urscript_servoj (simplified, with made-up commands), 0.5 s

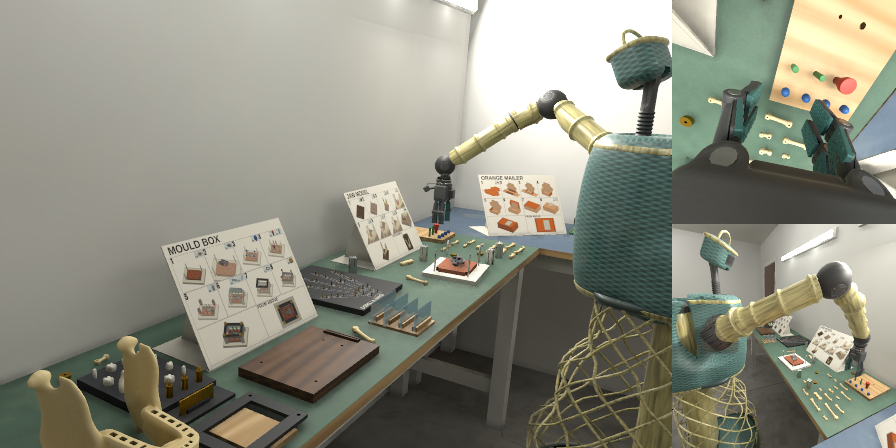R joints 125 29 24 87 -47 -53 17, 837 -325 966, -1 0 -100, 13 -99 0, 64. Torso joints 682. Base. Camera -273 1917 1487, 58 -78 -22, -79 -61 4
servoj([2.1883, 0.5080, 0.4135, 1.5183, -0.8231, -0.9276, 0.2904])
rq_move(110)
set_torso([0.682])
set_base([0.000, 0.000, 0.0000])

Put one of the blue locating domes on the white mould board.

servoj([2.1593, 0.5051, 0.4058, 1.5075, -0.8267, -0.8991, 0.2826])
set_base([0.000, 0.000, -0.0004])
